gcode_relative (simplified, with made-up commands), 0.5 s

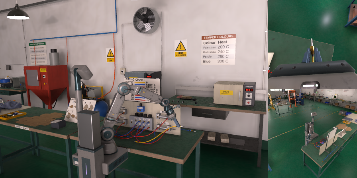R 383 -489 1032, 16 -47 -87, -95 -31 0, 14. Base. Camera -1316 -1062 1625, 85 50 -16, 50 -87 -3

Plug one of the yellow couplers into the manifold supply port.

G91 G1 X-8.6 Y17.2 Z101.0 A-0.2 B0.0 C-1.3 S0.3
